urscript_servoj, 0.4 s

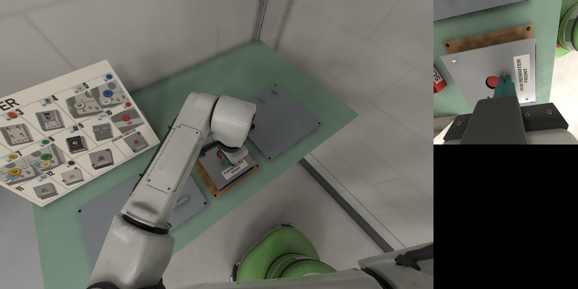R joints -74 68 106 126 -64 -91 35, 622 29 60, 0 0 -100, -100 0 0, 3. Torso joints 509. Base. Head -34 64. Camera 493 160 541, 36 -25 -90, -57 -82 0
servoj([-1.2837, 1.1943, 1.8437, 2.2028, -1.1101, -1.5866, 0.6057])
rq_move(246)
set_torso([0.509])
set_base([0.000, 0.000, 0.0000])
set_head([-0.6019, 1.1190])

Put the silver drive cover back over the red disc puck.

servoj([-1.2833, 1.1905, 1.8496, 2.2023, -1.1024, -1.5834, 0.6038])
rq_move(255)
set_base([0.000, 0.000, 0.0001])
